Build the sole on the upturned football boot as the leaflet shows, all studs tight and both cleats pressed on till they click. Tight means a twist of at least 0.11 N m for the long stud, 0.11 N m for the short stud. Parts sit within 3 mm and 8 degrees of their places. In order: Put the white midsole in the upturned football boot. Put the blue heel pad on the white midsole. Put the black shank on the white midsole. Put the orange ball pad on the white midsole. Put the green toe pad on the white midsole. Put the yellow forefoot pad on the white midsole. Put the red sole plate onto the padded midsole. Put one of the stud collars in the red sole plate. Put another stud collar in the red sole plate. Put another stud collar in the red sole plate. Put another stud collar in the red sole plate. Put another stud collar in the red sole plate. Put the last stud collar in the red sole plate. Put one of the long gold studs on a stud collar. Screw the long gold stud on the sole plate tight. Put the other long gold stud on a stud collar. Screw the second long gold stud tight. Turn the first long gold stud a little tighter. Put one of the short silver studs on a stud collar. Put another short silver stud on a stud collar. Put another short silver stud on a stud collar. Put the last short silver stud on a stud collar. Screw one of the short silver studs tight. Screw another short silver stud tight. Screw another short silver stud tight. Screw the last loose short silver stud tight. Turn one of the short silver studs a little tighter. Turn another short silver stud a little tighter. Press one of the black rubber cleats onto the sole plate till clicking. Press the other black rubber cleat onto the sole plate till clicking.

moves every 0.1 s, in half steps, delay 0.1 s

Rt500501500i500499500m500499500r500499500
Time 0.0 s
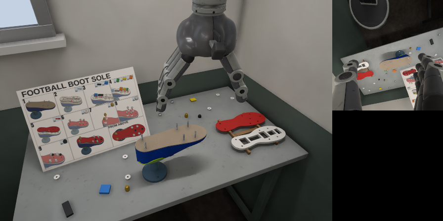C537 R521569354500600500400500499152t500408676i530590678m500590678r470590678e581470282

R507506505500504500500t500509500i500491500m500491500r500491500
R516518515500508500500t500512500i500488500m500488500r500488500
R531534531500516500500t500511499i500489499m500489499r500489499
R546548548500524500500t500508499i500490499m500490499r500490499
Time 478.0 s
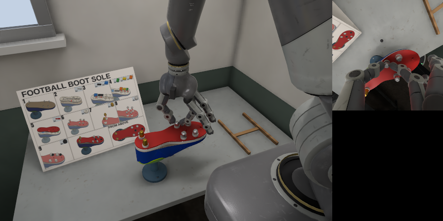C537 R510617392500600501598500480012t500480675i530610668m500515677r470610668e525476326

R501500499499392501500
R503500500500392500500
R500500500500392500500t500502499
R500500500500394500500
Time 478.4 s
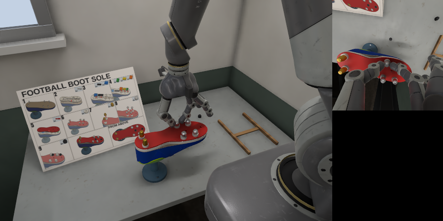C537 R510617392500600500581500558013t500479675i530610668m500516677r470610668e532474330

R500500500500394500500
R500500500500394500500t500502499
R499498501500394500500
R499498501500394500500
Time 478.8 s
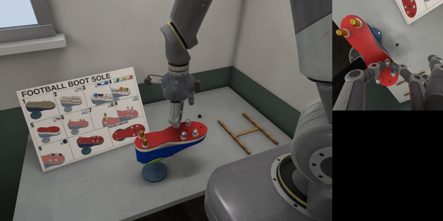C537 R510617392500600500513500599013t500481675i530610668m500517678r470610668e537473334

R497500500500394500500
R497500500499394499500e509500510
R500500500499394499500t500501500m500498499
R499502499499394501500
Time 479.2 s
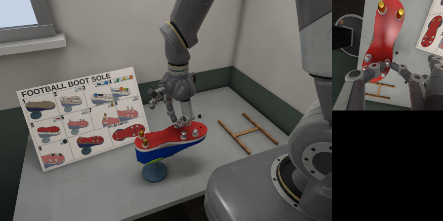C537 R509617392500600500436500577013t500481674i530610668m500517678r470610668e541473336

R501502499499394501500
R501500499500406500500
R500500500500444500500m500497499
Rt500500501
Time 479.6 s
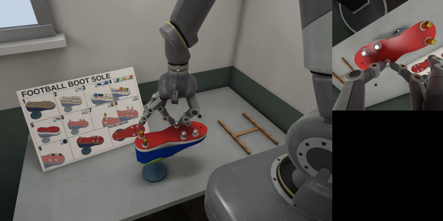C537 R509617392500600500402500517012t500481674i530610668m500517677r470610668e544473339

hold
hold
Rt500500501i500515489m500498500r500515489
Rt500503499i500511492m500494498r500511492
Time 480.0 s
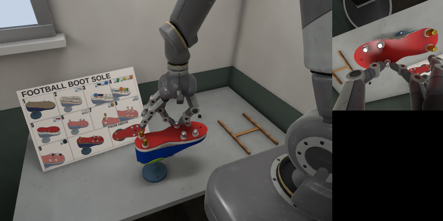C537 R509617392500600500400500502012t500481675i530610668m500517677r470610668e545473339

Rt500507498i500501500m500488496r500501500
Rt500508497i500492506m500487495r500492506
Rt500508497m500487495
R501502499500502500500t500507498i500493505m500489496r500493505
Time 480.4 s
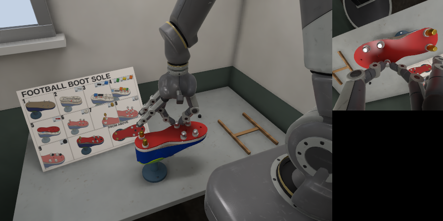C537 R509617392500600500400500502010t500482675i530618663m500515677r470618663e545473339

R500502500500506500500t500503499i500494504m500494498r500494504
R500502500500520500500t500502499i500496502r500497502
R500502500500538500500i500499500r500500499
R500502500500568500500
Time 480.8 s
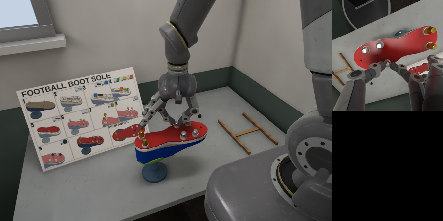C537 R509617392500600500400500506010t500482675i530609669m500515677r470609669e544473339

R500502500500596500500m500494498r500501499
R501502501500606500500
R503502500500608500500
R503502500500608500500e475504485
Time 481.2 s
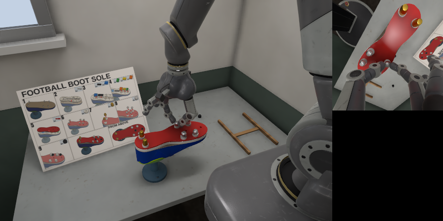C537 R509617392500600500426500567010t500482675i530609669m500515677r470610668e542473337

R501502501500608500500
R500502500500608500500
R503502500500608500500
R503502500500608500500t500504499i500501499m500495499r500501500
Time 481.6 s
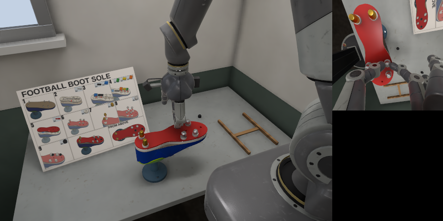C537 R509617392500600500499500600010t500482675i530609669m500515677r470610668e537473334

R501502499500606500500
R501502499500606500500
R501502501500608500500r500501499
R501502501500608500500
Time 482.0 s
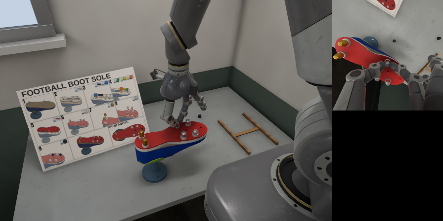C537 R509617392500600500572500569010t500481675i530610668m500515677r470611668e533474331

R501502501500608500500
R501502499500608500500r500499500
R501502499501608499500e459514475
R500502500500608497500
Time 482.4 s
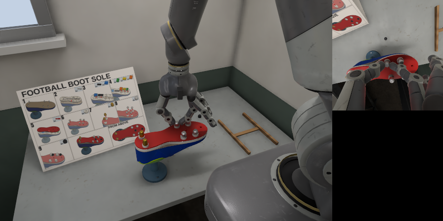C537 R509617392499600500600501494010t500481675i530610668m500514677r470611667e527475327

R500502500499608499500
R501502501500608500500
R501502501500596500500
R500502500500556500500
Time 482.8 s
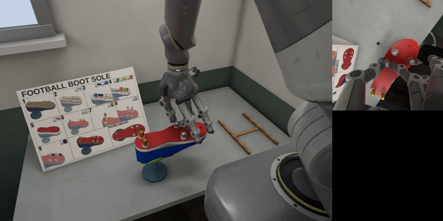C537 R509617392500600500564500423010t500481675i530610668m500514677r470610668e518479321

R501502501501518499500
hold
R501502499500500500500
R500500500
